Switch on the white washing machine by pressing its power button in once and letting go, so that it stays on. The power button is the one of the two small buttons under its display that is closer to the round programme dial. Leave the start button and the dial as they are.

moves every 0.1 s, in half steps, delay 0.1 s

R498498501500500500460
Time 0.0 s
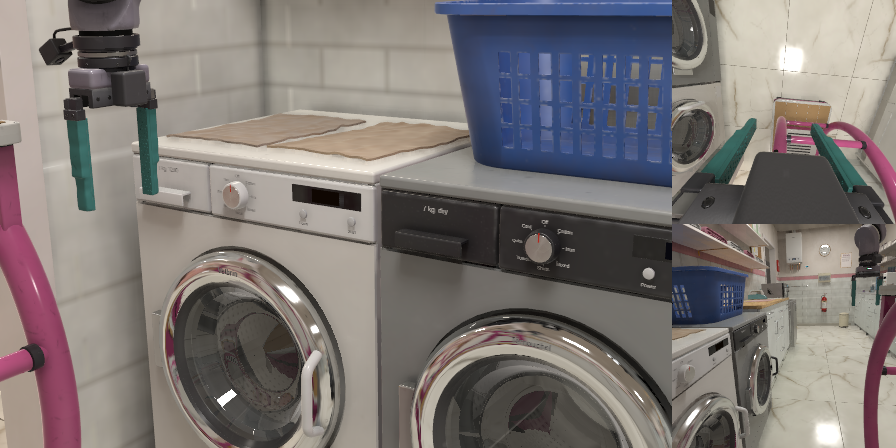C516 R438566497500600501440501420080e402412496

R501500506502500499460
R508500514503500498460
R514502524506500494500
R519504533508500493460
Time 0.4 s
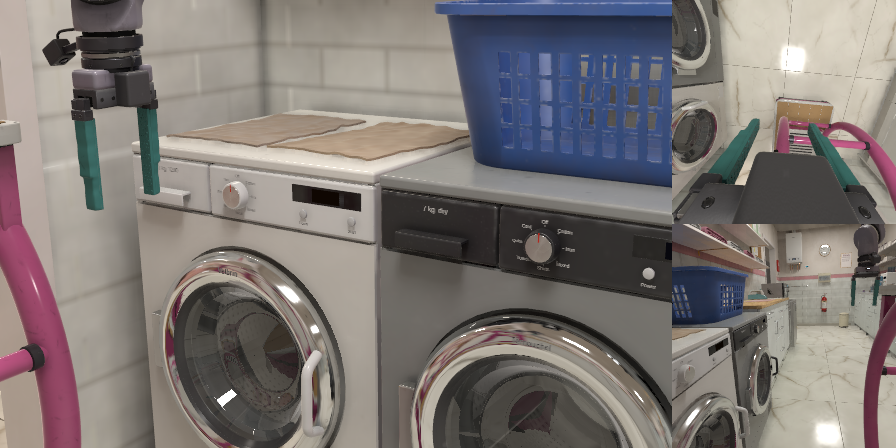C516 R439567500501600503440503420056e402412496

R522506540510500492460
R525508545511500491462
R527510553515500489500
R529514560516500489500
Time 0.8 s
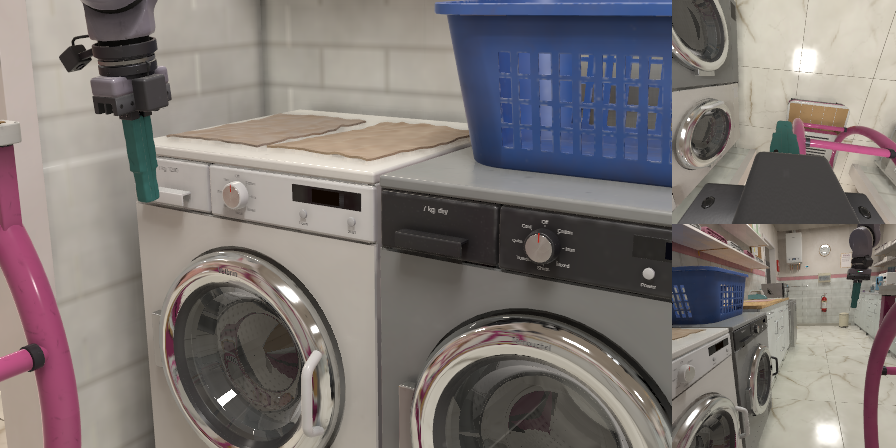C516 R445569509507599510441513421000e405414494

R530516566516500489500
R531516572517500486500
R531520576519500485500
R529522577519500485500
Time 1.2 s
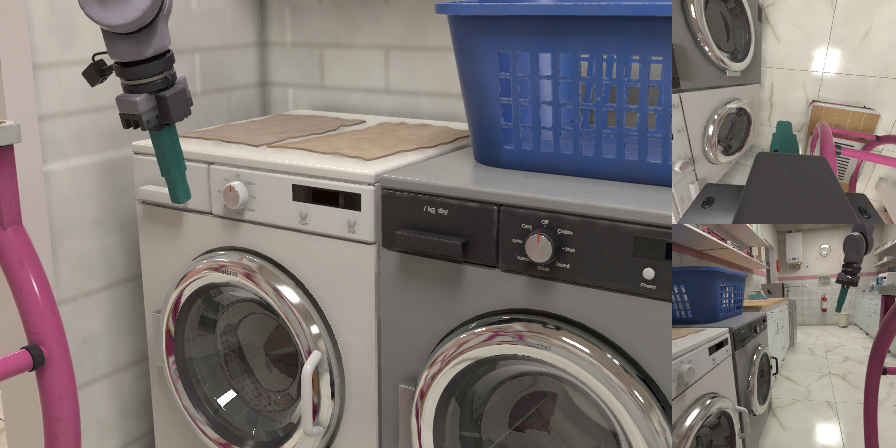C516 R452573524516596522442528423000e412420489

R530524582521500484500
R528524587523500485500
R525526589523500485500
R522528593523500483500
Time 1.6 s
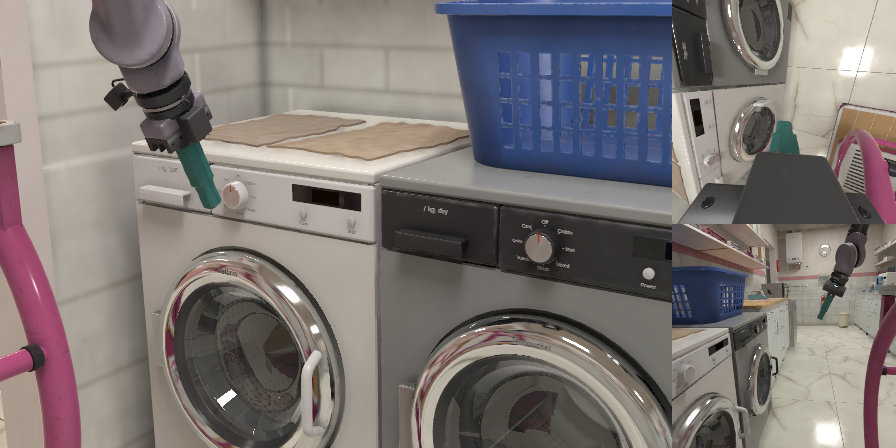C516 R459578542527589537446545429000e423432482

R519530595524500482500
R516532594524500482500
R516534594524500482500
R513536598524500482500e548614508
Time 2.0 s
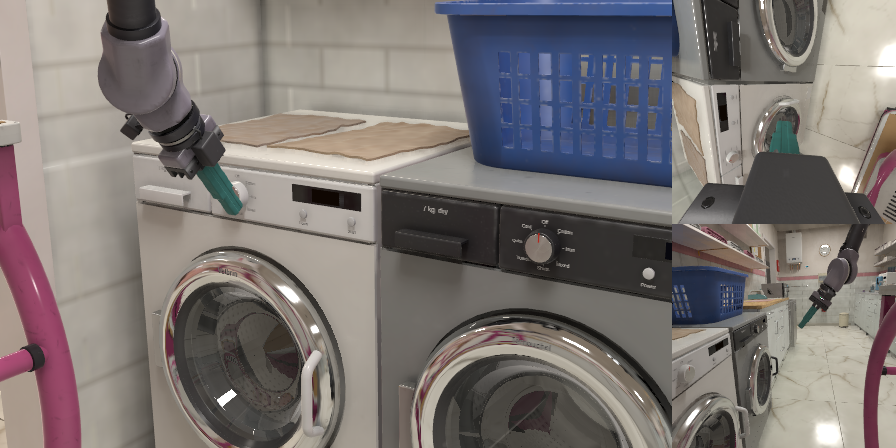C516 R464586563537578551453563438000e435451479

R512538596524500482500
R510536595524500482500
R509534591523500483500
R508530587523500483500
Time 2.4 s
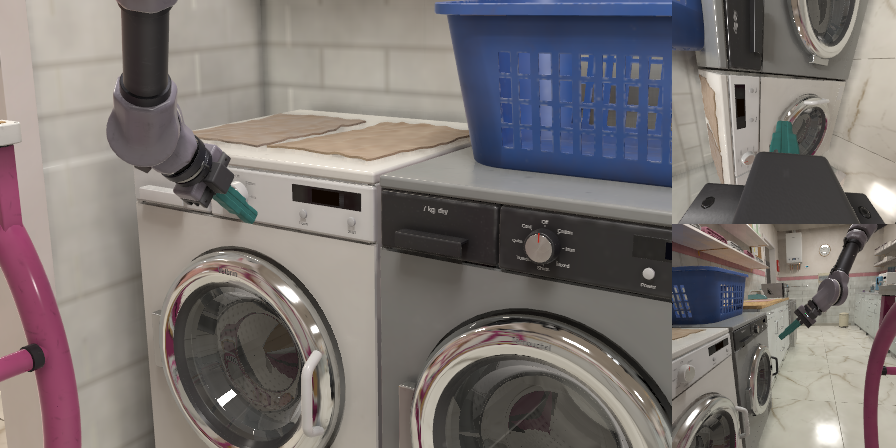C516 R467594584546562563462578451000e444476481

R506528584523500483500
R506530584521500484500
R505528582521500484500
R504528578519500485500
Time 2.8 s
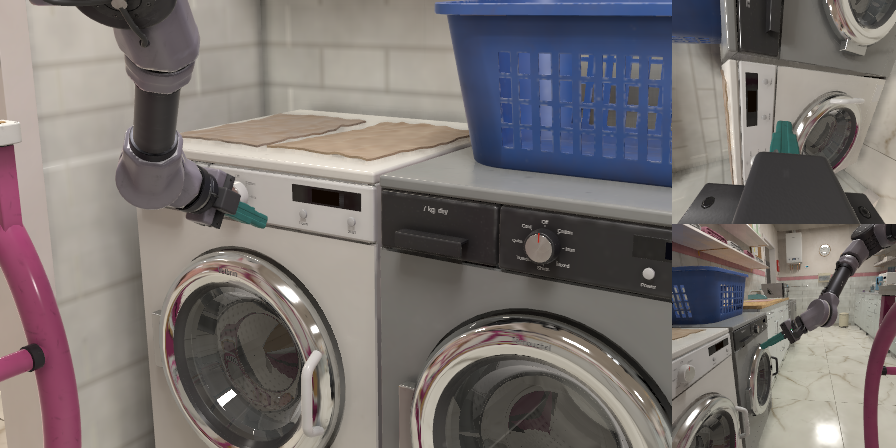C516 R469600602553546571472589464000e447501487

R504524573517498486500
R507520567517498486500
R507514562516500489500e484568541
R507512558515500489500
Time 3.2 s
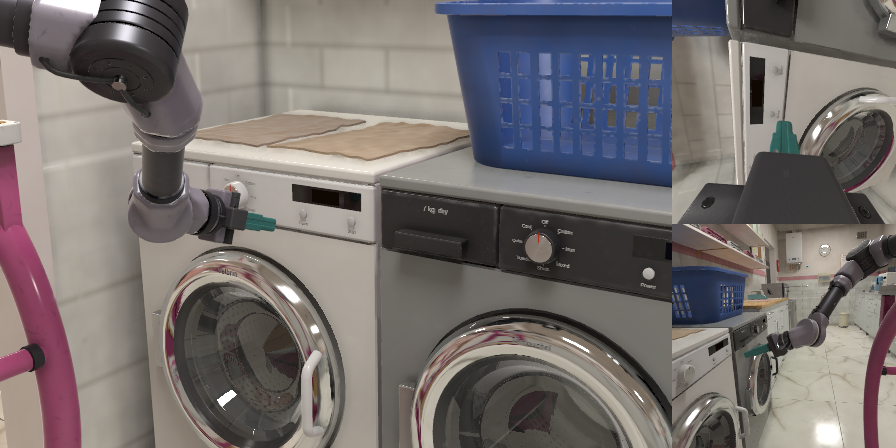C516 R472606617557530576481595476000e445521495

R506508552513500490500
R507508542510500492500
R508506535508498493500
R506502527506498494500
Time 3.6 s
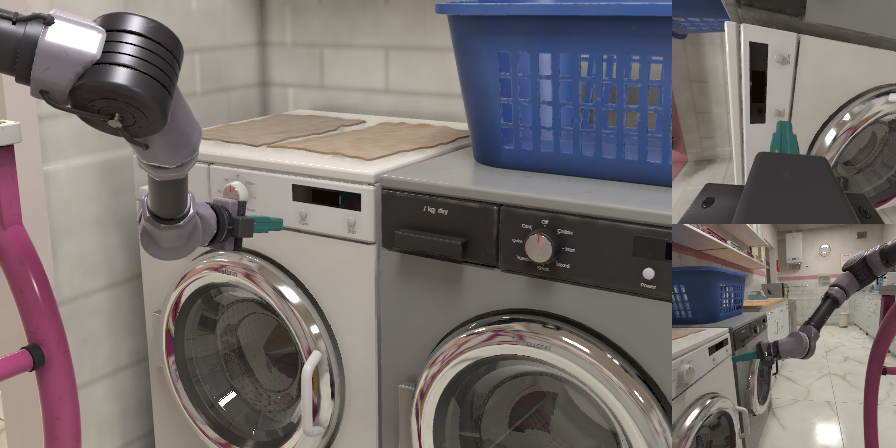C516 R474608629558519579488598485000e441533504

R503500517504500495500
hold
hold
hold
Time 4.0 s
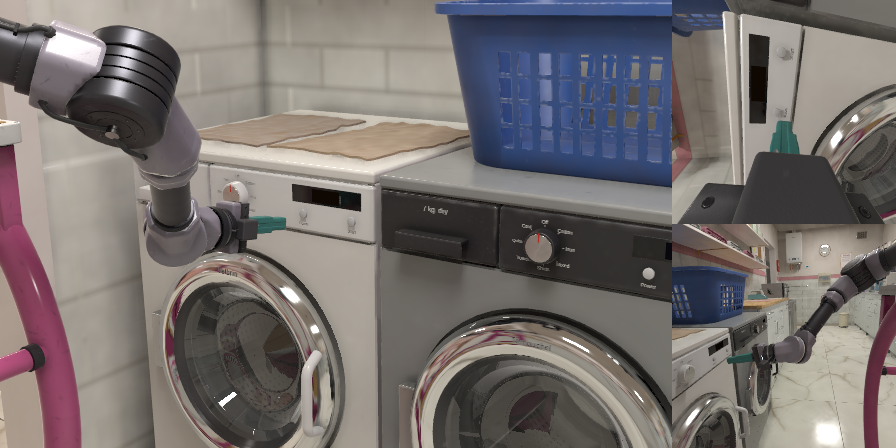C516 R475608631559517579490599487000e440535506

hold
R497496499
hold
R498496501
R498496501
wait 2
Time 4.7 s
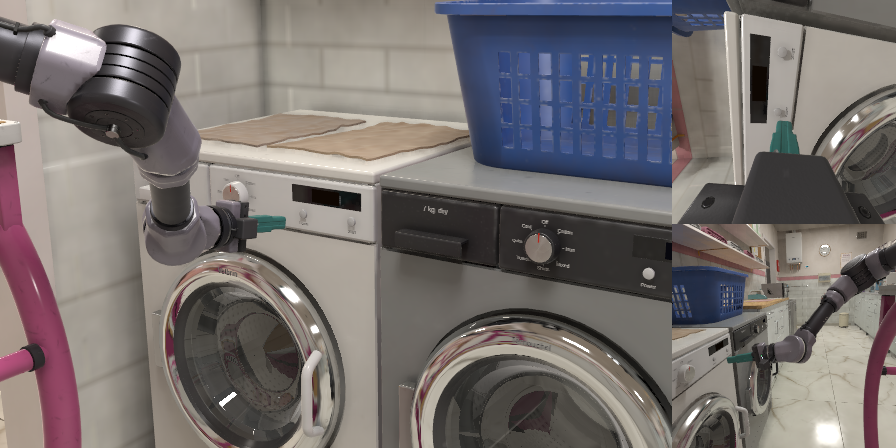C516 R475608631559517579490599487000e440535506

R504498507
R511498515
R514500522
R518500524
R519498526
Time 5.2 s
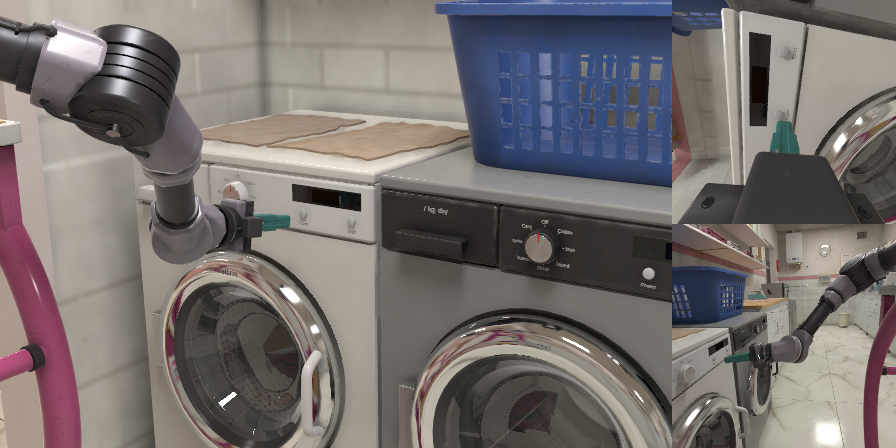C516 R477608634559517579490599487000e439535509

R518496524
R514494522
R511494516
R507496512
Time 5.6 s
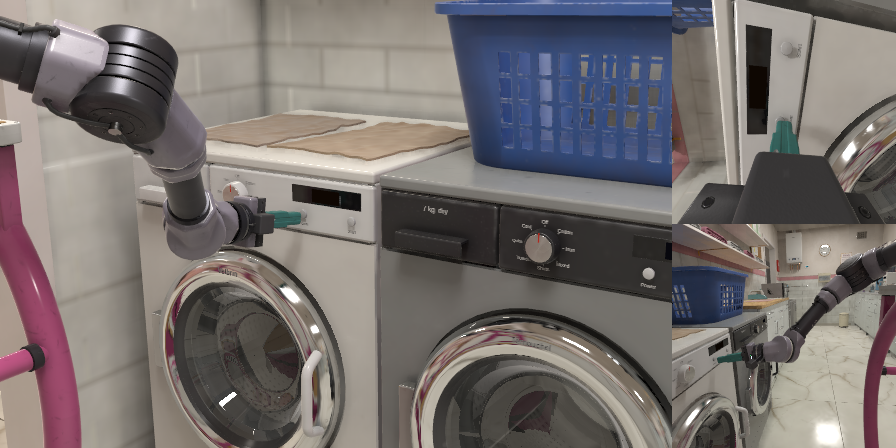C516 R482608639559517579490599487000e438535514

R506498510
R505498509
R504498507
R504498507
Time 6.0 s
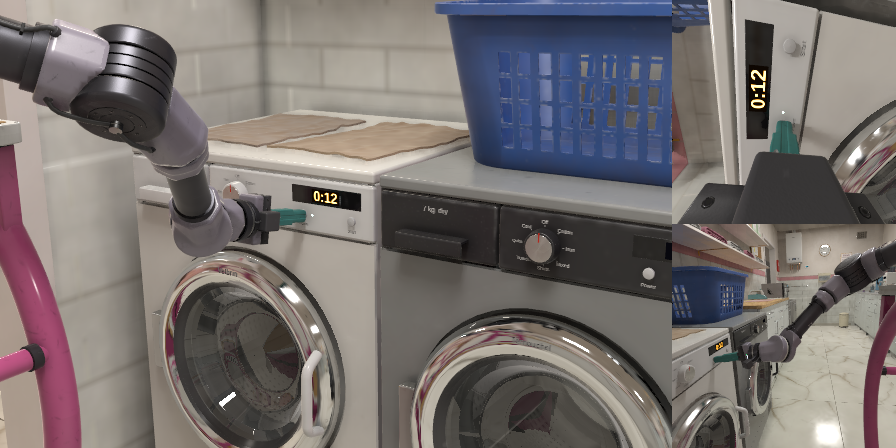C516 R483608642559517579490599487000e437535517

R505498509
R505498509
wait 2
R500498500
R493498492
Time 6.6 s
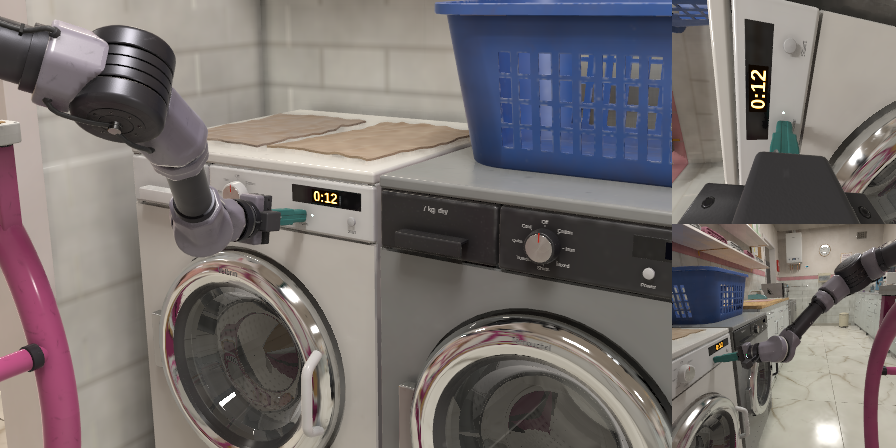C516 R483608642559516579490599487000e437536517

R482498480
R474496469
R471494461
R471492457500500500540
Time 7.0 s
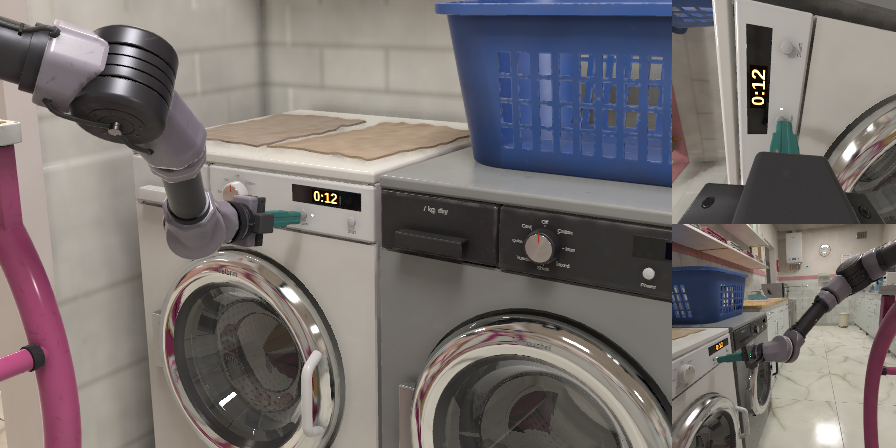C516 R480608638559517579490599487000e438535513

R471492452500500500540e512490456
R470490450500500500540
R471490452500500500540
R474490453502500499540
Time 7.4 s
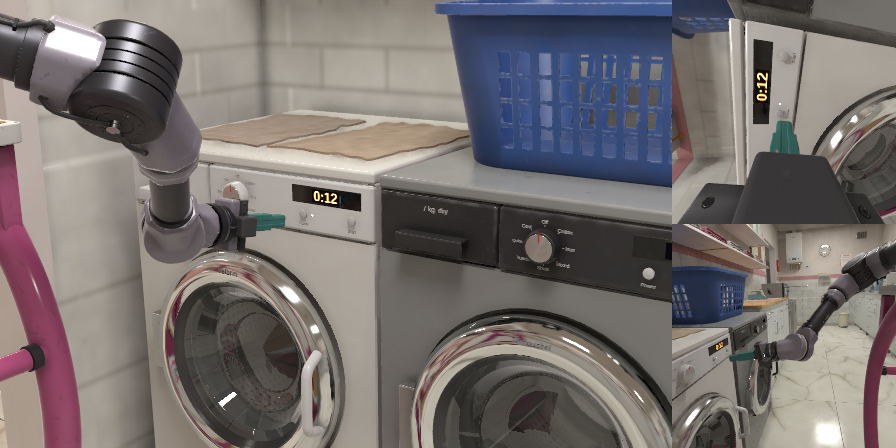C516 R473606626559517579490599486000e441533500

R478490457502500499540
R482490464500500500540
R487492473
R489494481
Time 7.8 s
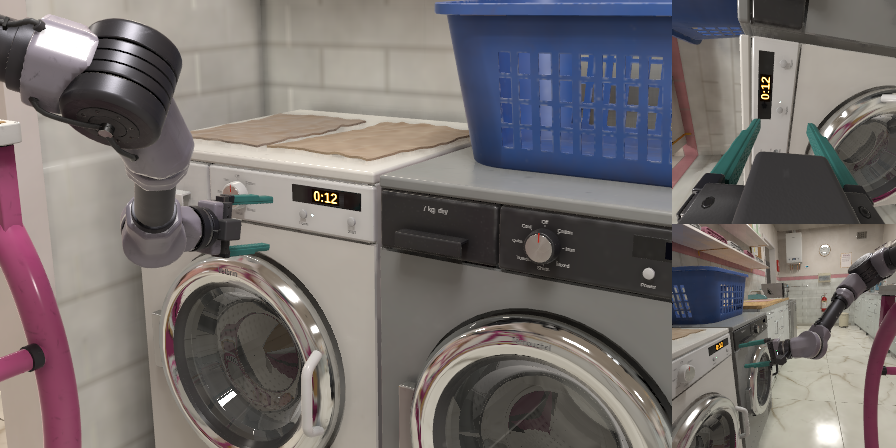C516 R469604618559517579490599487079e442533492

R494496490
hold
hold
R498498501
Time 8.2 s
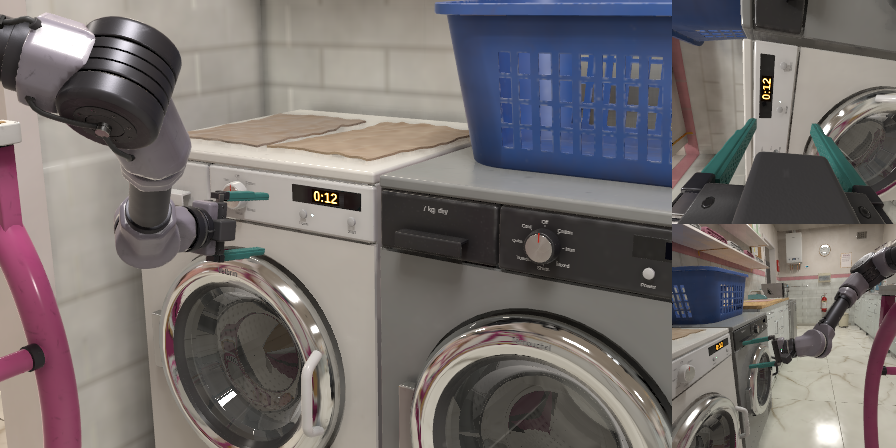C516 R468604616559517579490599487079e442532491

hold
hold
hold
hold
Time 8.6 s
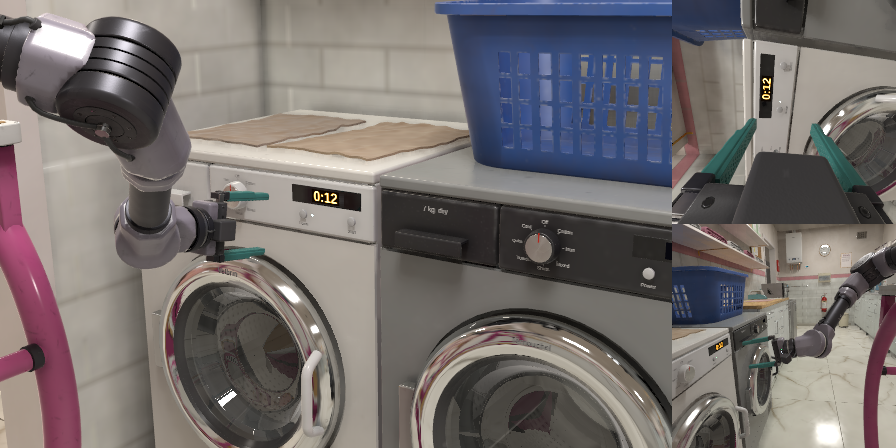C516 R468604616559517579490599487079e442532491

hold
hold
